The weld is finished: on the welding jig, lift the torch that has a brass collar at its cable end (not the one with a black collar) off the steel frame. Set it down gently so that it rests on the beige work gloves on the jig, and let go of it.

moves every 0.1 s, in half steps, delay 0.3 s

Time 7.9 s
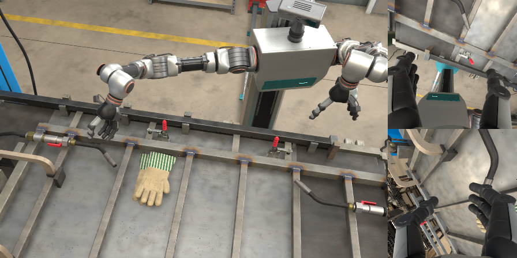C551 R408793484453576455547565560056t500465645i523538647m500538647r477538647e465789578 L629751479500600500401500486126t500576645i523426647m500426647r477426647e674733537

R429530548513498525500
R433532546513498525500
R437532544513498523500
R441532545515500521500e501528516
R447528545515500519500 Le504496500
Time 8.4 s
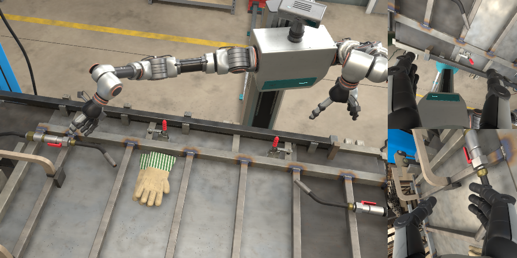C551 R385801498436567462527566570060t500460645i523538647m500538647r477539647e465797584 L629751479500600500401500486126t500576645i523426647m500426647r477426647e674733537

R453526545513500517500
R459524542511500517500
R466524536511500515500
R479514519
R494504506502500502500
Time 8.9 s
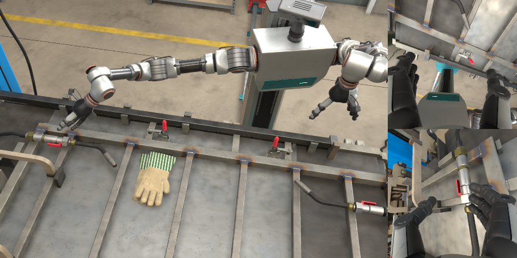C551 R372809510426560469517560578060t500460645i523538647m500539647r477539647e465802589 L629751478500600500401500486126t500576645i523426647m500426647r477426647e674732537

hold
hold
R500500500
hold
R494504498502502500500t500501500i500499500m500499500r500499500
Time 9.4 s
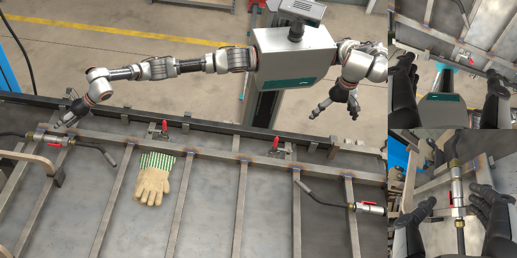C551 R369811513424558472514558581060t500460645i523538647m500539647r477539647e465803591 L629751479500600500401500486126t500576645i523426647m500426647r477426647e674732537

R486512497
R480520495504504500500t500502500
R476526493504506500500t500508499i500496500m500496500r500496500
R477524491504506500500t500501500i500499500m500499500r500499500
R476526493504506498500t500509499i500495500m500495500r500495500
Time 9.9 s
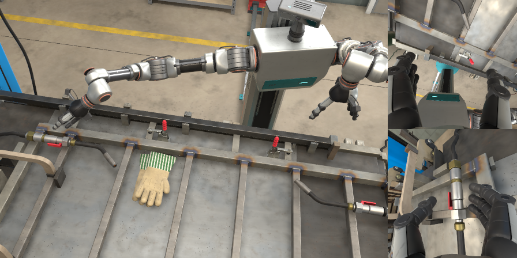C551 R365814513423558475516556581059t500461645i523538647m500538647r477538647e465801588 L629751479500600500401500486126t500576645i523426647m500426647r477426647e674732537

R479524491504506498500t500501500i500498500m500498500r500498500
R482522491506506500500t500505500i500498500m500498500r500498500
R484522491506506500500t500509498i500495499m500495499r500495499
R484520493504504498500t500501500i500499500m500499500r500499500
R484516495502504498500t500497500i500498500m500498500r500498500
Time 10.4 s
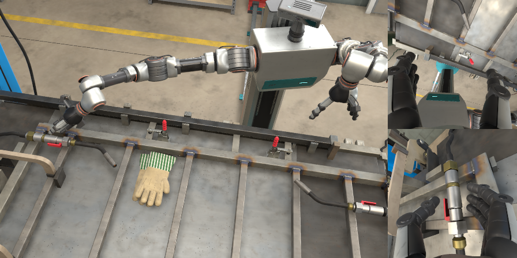C551 R359821510422560482521552583049t500468645i523534647m500534647r477534647e465792580 L629751479500600500401500486126t500576645i523426647m500426647r477426647e674732537

R486516495500502500500t500495501
R488512493
R490510495
R492508496
R494510498
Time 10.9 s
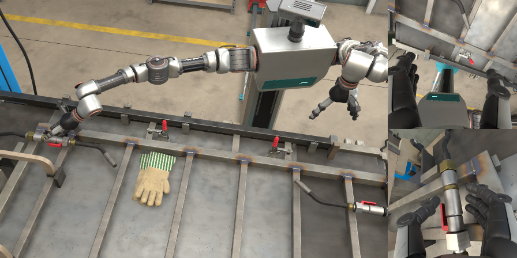C551 R355825509422560485523551583047t500467645i523532646m500532646r477532646e467785568 L629751479500600500401500486126t500576645i523426647m500426647r477426647e674732537

R496508498
R496506498
R496504498
hold
hold
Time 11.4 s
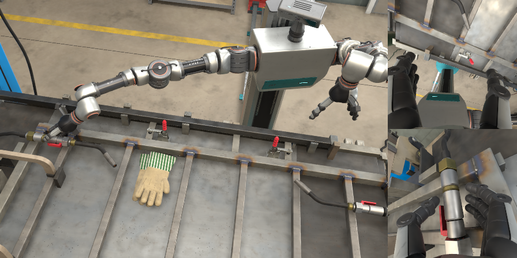C551 R354827508422560485523551583047t500467645i523532646m500532646r477532646e469786563 L629751479500600500401500486126t500576645i523426647m500426647r477426647e674732537

hold
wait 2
R500502498t500502500i500499500m500499500r500499500
R500504496t500507499i500497500m500497500r500497500
Rt500505500i500495500m500495500r500495500
Rt500505500
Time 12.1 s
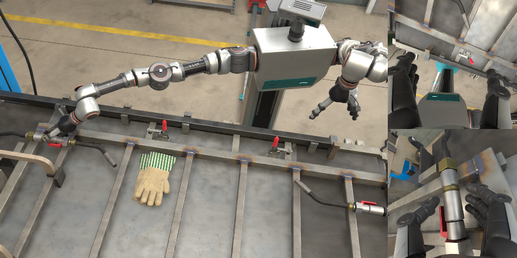C551 R354828508422560485523551583047t500467645i523532646m500532646r477532646e470787561 L629751479500600500401500486126t500576645i523426647m500426647r477426647e674732537

Rt500504500i500495500m500495500r500495500
Rt500504500i500495500m500495500r500495500
Rt500504500
Rt500504500i500496500m500496500r500496500
Rt500501500i500496500m500499500r500496500
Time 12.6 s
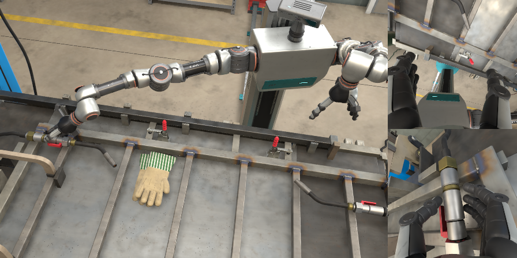C551 R354828508422560485523551583034t500474645i523525646m500525646r477525646e470787560 L629751479500600500401500486126t500576645i523426647m500426647r477426647e674732537

Rt500499500i500496500m500501500r500495500
Ri500496500r500501500
Ri500496500r500501500
Ri500496500
Ri500496500
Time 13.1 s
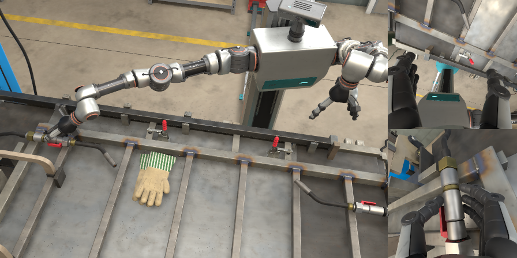C551 R354828508422560485523551583033t500474645i523520646m500525647r477522647e470787561 L629751479500600500401500486126t500576645i523426647m500426647r477426647e674732537

Ri500496500
Ri500496500
Ri500496500
R500498500i500495500
R500494500
